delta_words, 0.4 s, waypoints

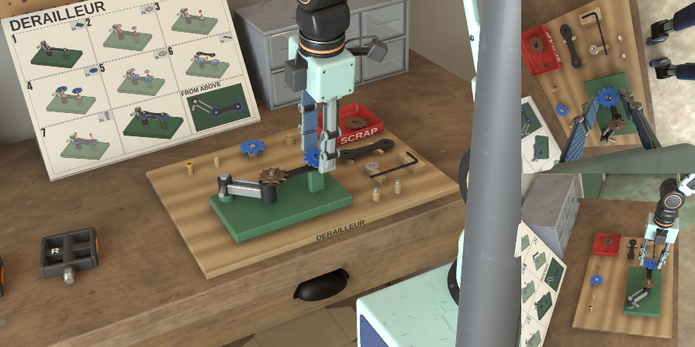R 38 569 956, -6 99 14, 39 16 -91, 47. Base. Camera 1555, -5 53 84, 100 9 0

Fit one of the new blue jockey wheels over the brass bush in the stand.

R left 1 down 2 away 1 tipaway 0 close 7 B500500500
